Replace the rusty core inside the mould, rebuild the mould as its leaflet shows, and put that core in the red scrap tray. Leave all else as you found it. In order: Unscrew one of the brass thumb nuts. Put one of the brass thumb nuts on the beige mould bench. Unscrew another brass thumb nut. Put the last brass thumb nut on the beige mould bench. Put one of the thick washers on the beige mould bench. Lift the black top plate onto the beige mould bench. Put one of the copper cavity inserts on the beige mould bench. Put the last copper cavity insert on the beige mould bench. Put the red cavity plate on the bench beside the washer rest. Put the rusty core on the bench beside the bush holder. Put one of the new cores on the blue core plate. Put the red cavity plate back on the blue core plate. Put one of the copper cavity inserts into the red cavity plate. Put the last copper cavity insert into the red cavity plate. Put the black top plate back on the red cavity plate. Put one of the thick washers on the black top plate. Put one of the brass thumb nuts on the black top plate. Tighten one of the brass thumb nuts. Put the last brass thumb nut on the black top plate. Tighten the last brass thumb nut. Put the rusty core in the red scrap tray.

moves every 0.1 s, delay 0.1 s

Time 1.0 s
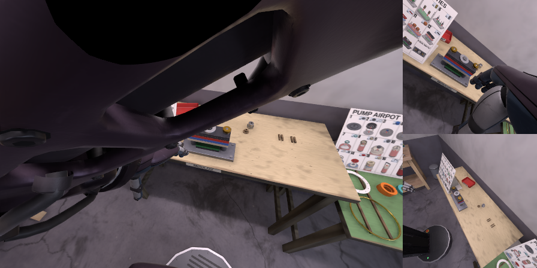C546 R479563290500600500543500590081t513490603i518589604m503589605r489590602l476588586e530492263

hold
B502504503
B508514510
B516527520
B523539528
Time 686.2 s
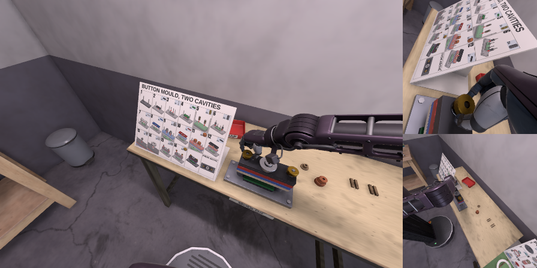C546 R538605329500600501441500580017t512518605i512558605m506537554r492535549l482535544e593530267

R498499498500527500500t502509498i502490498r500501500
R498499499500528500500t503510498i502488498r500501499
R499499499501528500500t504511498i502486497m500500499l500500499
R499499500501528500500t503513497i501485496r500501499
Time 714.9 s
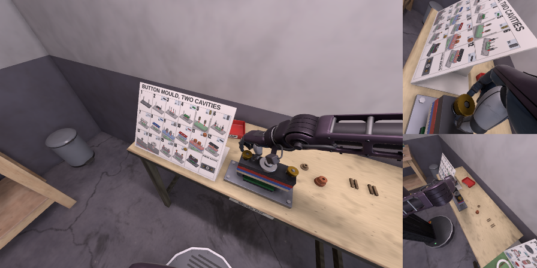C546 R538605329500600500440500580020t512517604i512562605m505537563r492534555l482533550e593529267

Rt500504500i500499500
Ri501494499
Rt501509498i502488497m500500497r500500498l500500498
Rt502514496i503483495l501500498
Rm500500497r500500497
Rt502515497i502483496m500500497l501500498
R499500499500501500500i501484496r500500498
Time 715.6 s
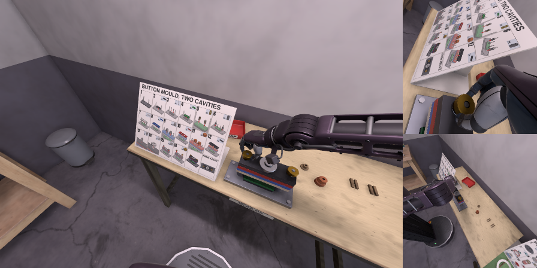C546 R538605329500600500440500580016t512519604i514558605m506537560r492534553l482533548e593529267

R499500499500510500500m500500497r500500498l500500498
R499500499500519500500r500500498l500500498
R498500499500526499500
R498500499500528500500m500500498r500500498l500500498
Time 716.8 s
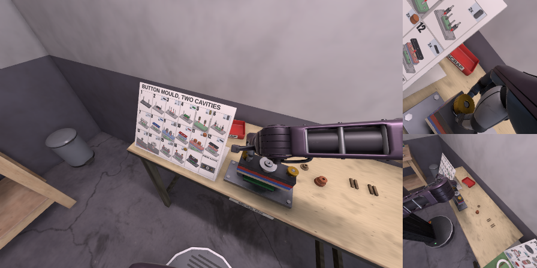C546 R539605329500600501520499598016t512520604i512558605m506538553r492534548l482534543e588534274

R498500499500528500500e471482515
R498500499500527500500e468479514
R498500500499527499500r499501499e467482513
R498500500499528500500e466483512
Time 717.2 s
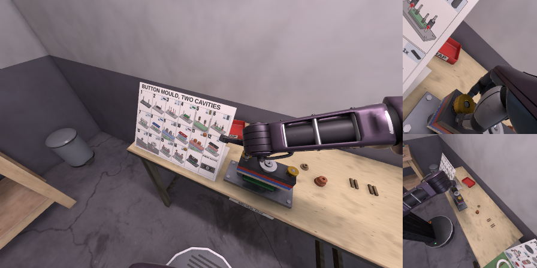C546 R540605329500600501553499584016t511520604i512558605m506538552r492535547l482535543e579528280

R498500500500528500500e464482510
R499500500500527500500e463481509
R499500500500527499500e465486508
R499500500500528500500e477499509
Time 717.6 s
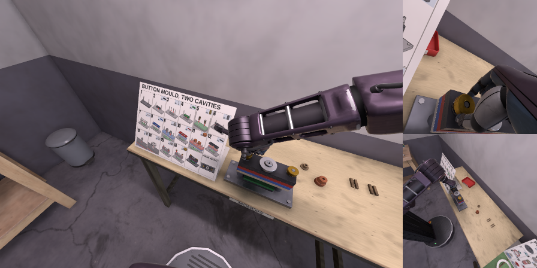C546 R540605328500600501580500560016t511520604i512558605m506538552r491536547l482535543e566522284

R499500500500528500500
R499500500500526500500t504515496
R499500501500517500500
hold
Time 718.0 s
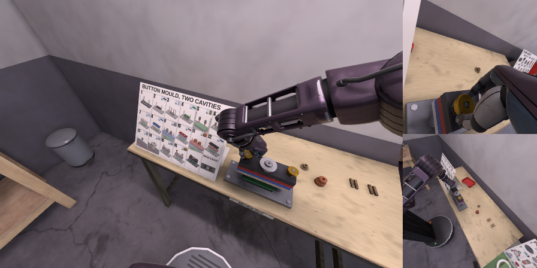C546 R540605328500600501596499528016t511519604i512558605m506538552r491536547l482535543e559522287

hold
R499500501500500500500
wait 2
Rt502508498i501492498
Rt500499500i500499500
Rt500498500i500502500
Rt500496500i500504500
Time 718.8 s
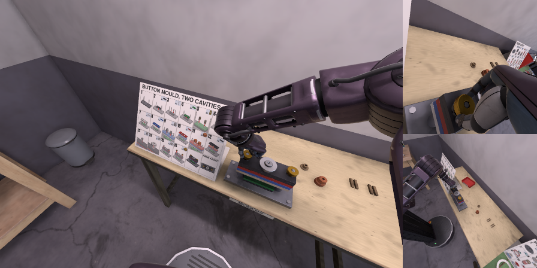C546 R540605328500600501598499521017t511518604i512559606m506538552r491536547l482535543e558523288

Rt501493500i500509500m500499502r500500501l500500501
Rm500499506r500498505l500500503
Rt501497500i500504500m500499507r500499504l500499503
Rt501500500i501500500r501498503l501498505
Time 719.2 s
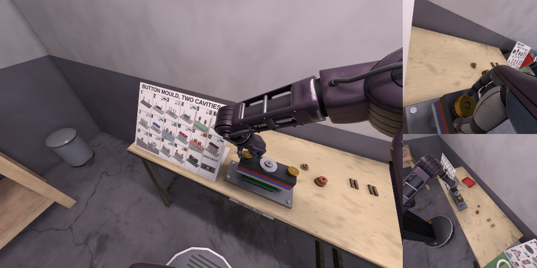C546 R540605328500600501598500521027t511512604i512567606m506537555r491535549l481535544e558523287

R499500499500493500500m500500504r500499504l501498503
R499500499500482500500l501499502
R500499499500472500500r500501503l500500502e511490491
R500499499500468499500r500500501
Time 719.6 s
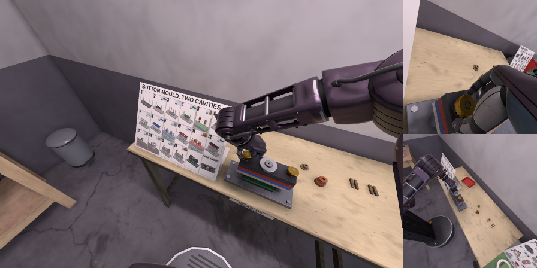C546 R540606328500600501595500531027t512512604i513567606m506536561r491533554l482533549e559523287

R499499499500466499500r500500501
R498500499499466500500e525500489
R499500499499466500500e533507488
R499500499500466500500e540515487
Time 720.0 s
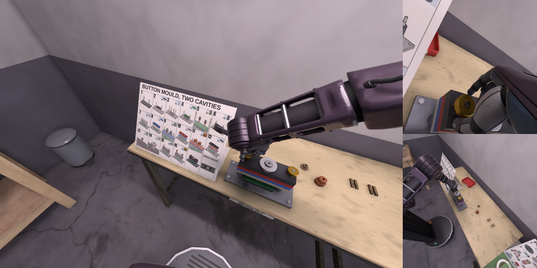C546 R540605329501600501573499568027t512512604i513567606m506536562r492533555l482533550e566520283

R499500499501467500500
R499499499500467500500
R499499499500467500500
R499499500500467500500
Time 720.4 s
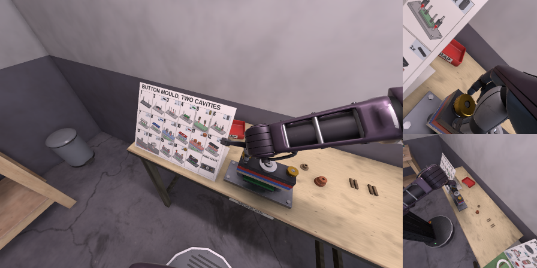C546 R539606329501600501537499593027t512512604i513567606m506536562r492533555l482533550e578524278

R499500500500467501500e524507483
R499499500500467500500e523510484
R500499500500467500500e521511485
R500499501500467500500e518511487
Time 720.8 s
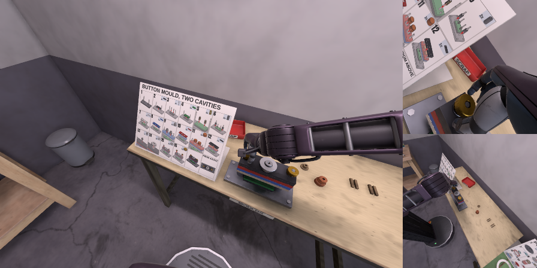C546 R539605329500600500493500600027t512512604i513567606m506536562r492533555l482533550e587525271

R499500501499467500500e516513490
R498500500500466500500e511509494
R499499500500473500500
R499499500501484500500
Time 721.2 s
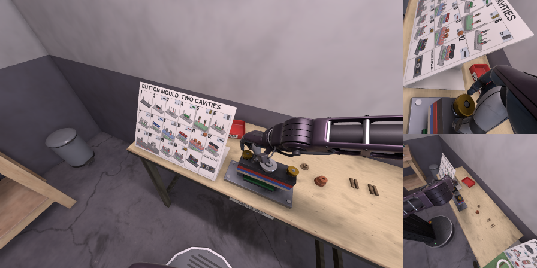C546 R538605329500600500452500588027t512512604i513567606m506536562r492533555l482533550e593529267

hold
hold
Rt501505500i500495500
hold
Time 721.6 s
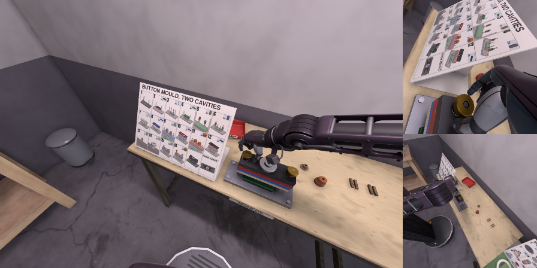C546 R538605329500600501440499580027t512512604i513567606m506536562r492533555l482533550e593530267

Rt500505500i500494500
Rt500504500i500494500
Rt500504500i500494500
Rt500504500i500498499
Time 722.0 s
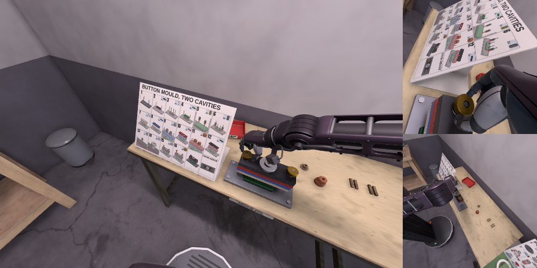C546 R538605329500600501440499580019t513517604i513560606m506536562r492533555l482533550e593530267

Rt500503500i500494499
Rt500508498i501489497m500500499r500501498l500500498
Rt501513497i502483496m500500497r500500497
Rt501514496l501500498
Rt501515496i503483495m500500497r500500498l501501498
R499500499500502500500m500500497r500500498
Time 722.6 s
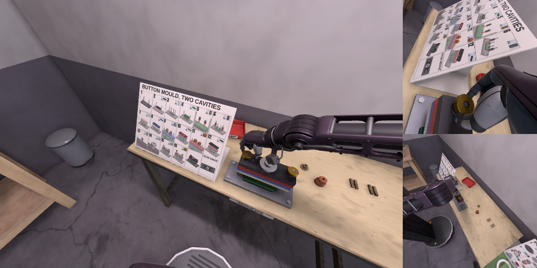C546 R539605329500600501440500580015t513519604i512558606m506536559r492534553l482533548e593530267

R499500499500510500500r500500498l500500498
R498500499500519500500m500500497r500500498l500500498
R498500499500526500500
R498500499500528500500m500500498r500501498l500500498
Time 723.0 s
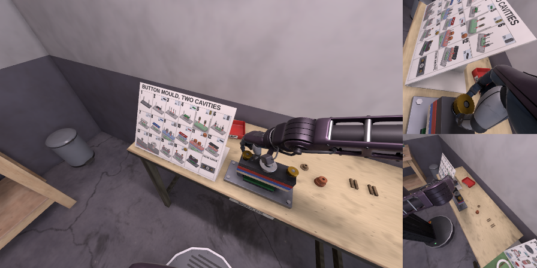C546 R539605329500600500453500588015t511520604i514558606m506537555r492534550l482534545e593529267

R499500499500528500500
R499500499500528500500t504514497i501484495m500501498r500501498l500501498
R499500499500528500500
R499500499500528499500e488501513
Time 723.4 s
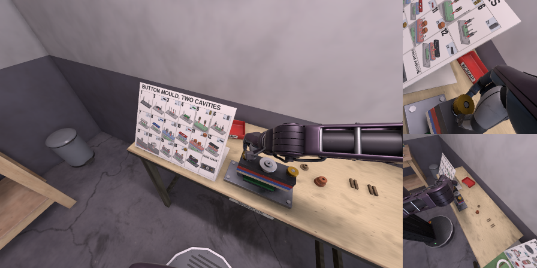C546 R539605329500600500488499599016t512519604i513558605m506537553r492535548l482534543e593533269

R499500499500527499500
R498500499500527499500r500501499
R498501499500527500500
R498501499500528500500e478492516
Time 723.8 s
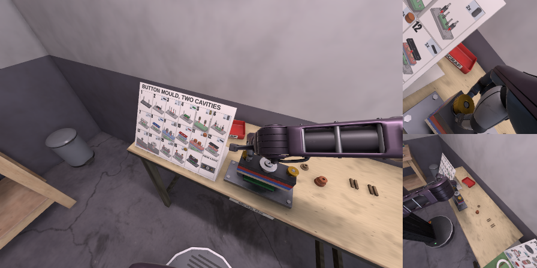C546 R539605329500600501525499597016t512519604i512557605m506537553r492535547l482535543e588533274

R498500498500527500500e472483515
R498500498500528500500e467478514
R498500498500527500500e468482513
R498500498500527500500e467483512
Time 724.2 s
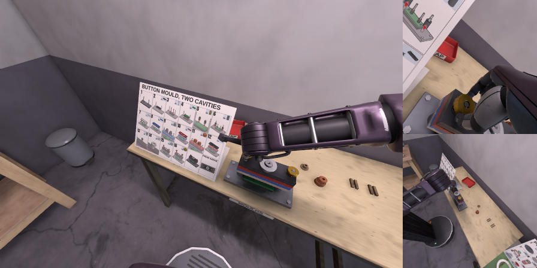C546 R540605329500600501558499582016t512519604i512558605m506537553r492536547l482535543e579528280

R498500499499527500500e464482510
R498500499499527500500e462482509
R498500499500528500500e465487508
R498500499500528500500
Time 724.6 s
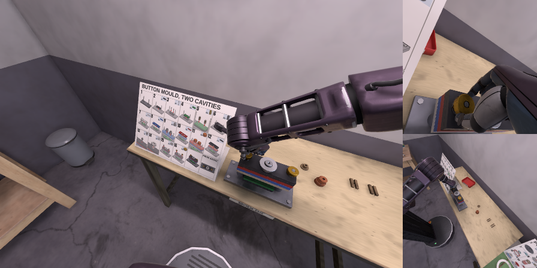C546 R540605328500600501583500556016t513519604i512558605m506537553r492536547l482535543e566522284

R498500500500528500500e487509509
R499500500500526500500
R499500500500517500500e492505505
hold
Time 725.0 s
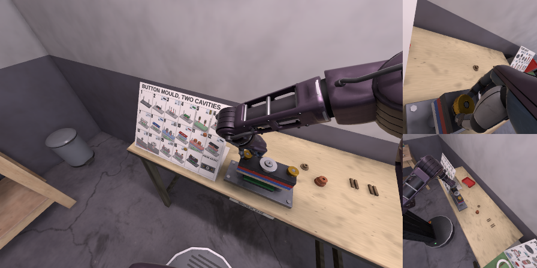C546 R540605328500600501597500524016t512519604i512557605m506537553r492536547l482535543e559523287

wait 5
R499501500
hold
hold
Rt503512497i502488497
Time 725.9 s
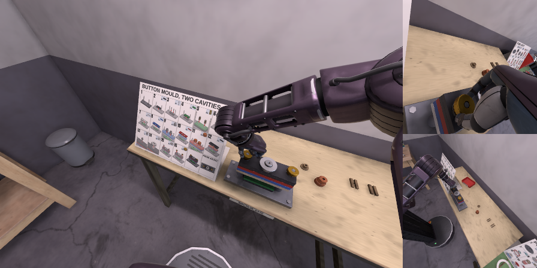C546 R540605328500600501598500521017t512518604i513558605m506537553r492536547l482535543e558523287

Rt501504499i501496499
Rt500499500i500501500
Rt500497500i500503500
Rt500495500i500505500
Rt500493500i500508500m500499504r500500503l500500502
R499500499t501496500i500506500m500498506r500499503l500499503
Ri500503500m500499506r500498506l500498505
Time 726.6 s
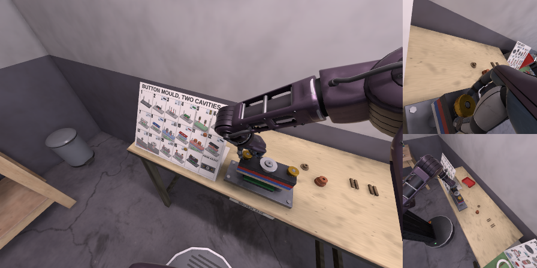C546 R540606328500600501598500521026t512512604i512565605m506537555r492536548l482535544e558523287

R499500499500498500500m499500505r500500503l500499503
R499499500500488500500m499501504r500500503l500500502e508499497
R500499500500476500500l500500501e510493493
R500499499500469500500r500499503l501500502
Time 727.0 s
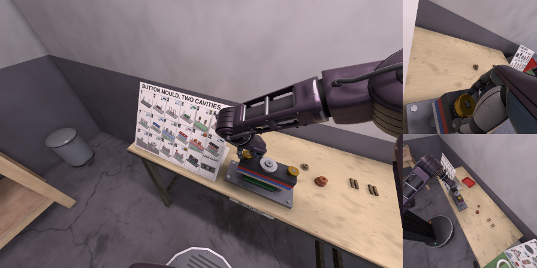C546 R540606328500600501595500530027t513512604i512567605m505536561r492535553l482533548e559523287

R500500498500467499500
R499499499500466499500
R499500499500466500500e528503489
R499500500500466500500e537512488
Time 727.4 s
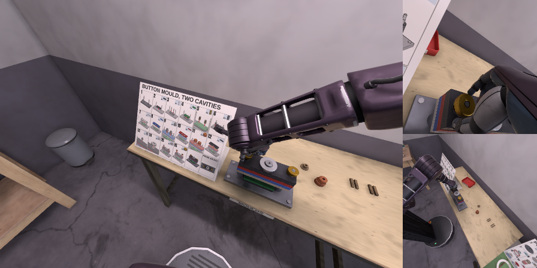C546 R540606328501600501573499568028t513512604i512567605m505537562r492534555l482533550e564520283

R499500500500467500500e539516487
R499500500500467500500
R499499500500467500500
R499499500500466500500
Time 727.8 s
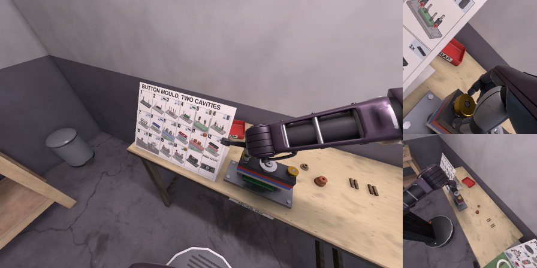C546 R539606329501600501537499593028t513512604i512567605m505537562r492534556l482533550e577524278

R499499500500466500500
R499500499500467500500e523508484
R498500500500467500500e524513485
R499500500500467500500e521513486
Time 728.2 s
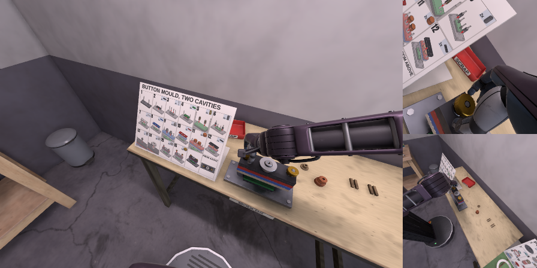C546 R539606329501600501494499600028t513512604i513567605m505537562r492534556l482533550e586525272

R499500500500466500500e516511489
R498500499499466500500e512509492
R498499500500469500500
R498499501501479500500
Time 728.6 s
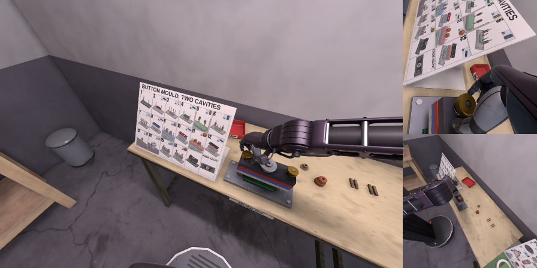C546 R538606329500600500451500587028t513512604i513567605m505537562r492534556l482533550e592530268

R499499501501490500500
hold
Rt500505500i500495500
hold
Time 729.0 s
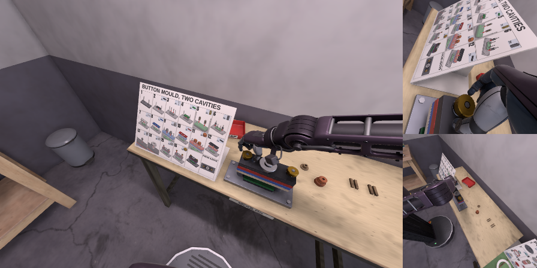C546 R538606329500600501440499580027t513512604i513567605m505537562r492534556l482533550e593530268

Rt500505500i500495500
Rt500504500i500495500
Rt500504500i500495500
Ri500495500
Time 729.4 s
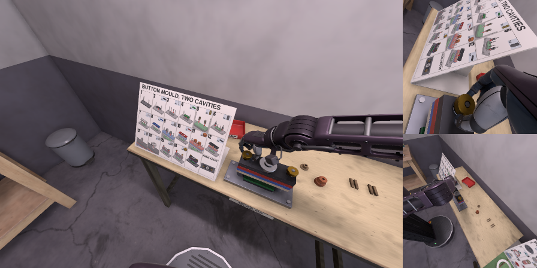C546 R538606329500600501440500580018t513518604i513560605m505537562r492534556l482533550e593530268

Rt500499500i500499500
Rt500505499i501494498r500500499
Rt500511498i501488497m500500497r500500498l500500498
Rt501515497i502485496r500500497
Rl500500498
Rt501515496i502485496m501500497r500500498l500500498
Rr500500498
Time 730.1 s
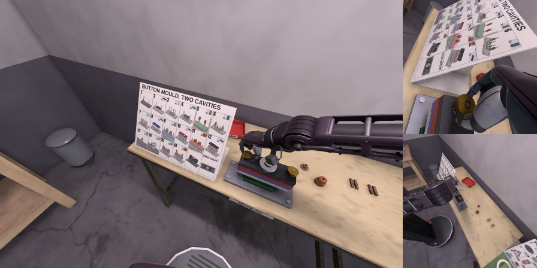C546 R538606329500600501440500580015t513519604i513558605m505537559r492534553l482533547e593530267

Rm500500497r500500498l500500498
Rm500500497r500500498
hold
R499500499500505500500m500500498r500500498l500501498
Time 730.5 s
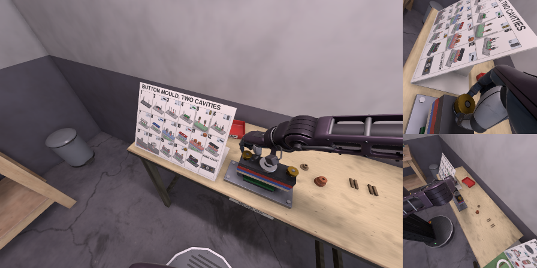C546 R538606329500600501440500580015t513520604i513558605m505537555r492534550l482533545e593530267

R499500499500515500500
R499500499500523500500
R499499499500527500500t502513497m500501499r499501499l500501499
R499499500500528500500
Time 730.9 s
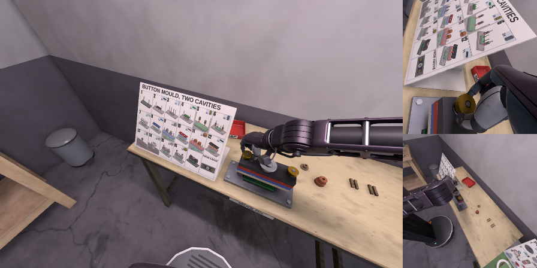C546 R539606329500600500457500590015t512520604i513558605m505537554r492534548l482534543e593530268

R500499500500528500500
R499499499500528500500
R499499499500528500500t502514497r500501499
R499500499500528500500e487499513
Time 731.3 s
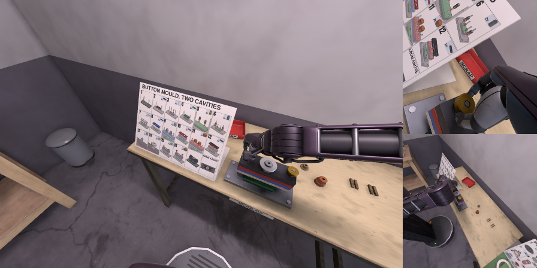C546 R539606329500600500493500600016t513520604i513558605m505538553r491534548l482535543e593534270

R499500499500528500500
R499500499500527500500
R498500499500527500500
R498500499500527499500e475489516
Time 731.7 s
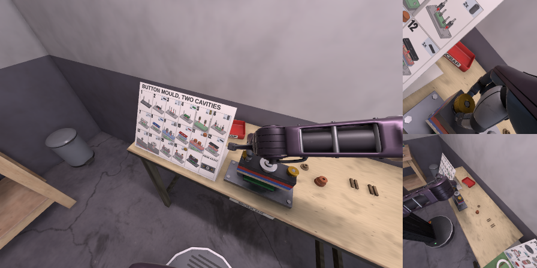C546 R540606329500600501529500596016t513520604i513558605m505538553r491535547l482535543e588533275

R498500499500527499500e468479516
R498500499500527499500e467479514
R498500499500528500500e468483513
R499500500500528500500e466483511
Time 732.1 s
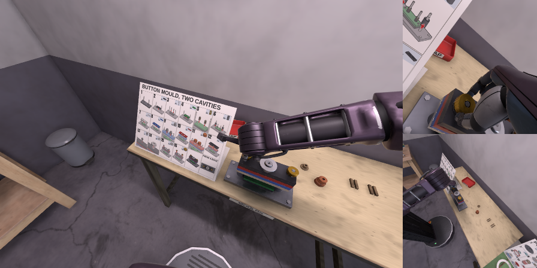C546 R540606329500600501561499579016t513520604i513558605m505538553r491535547l482535543e577528281

R498500500500527500500e463482510
R498500499500527500500e463483508
R498500499500527500500
R499500500500527500500
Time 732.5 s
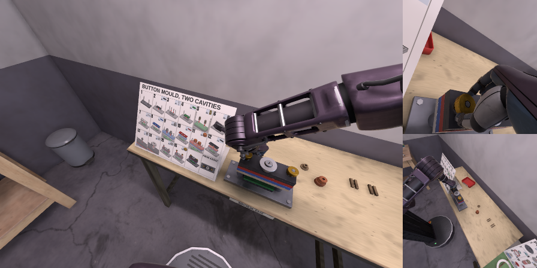C546 R540606328500600501585500552016t513520604i513558605m505538553r491535547l482535543e564522284

R499500500500527500500
R499500500500522500500
hold
R499500499500504500500
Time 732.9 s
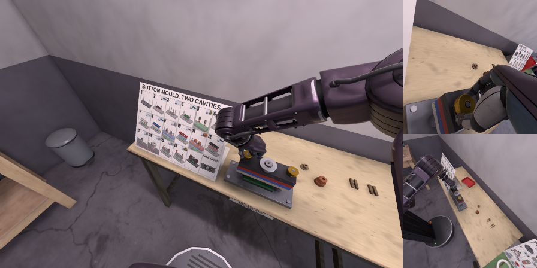C546 R540606328500600501597500522016t512520604i513558605m505538553r491535547l482535543e558523287

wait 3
Rt502507498i501492498
Rt500499500i500499500
Rt500498500i500502500
Rt500496500i500504500
Rt500493500i500507500m500499502r500500501l500500501
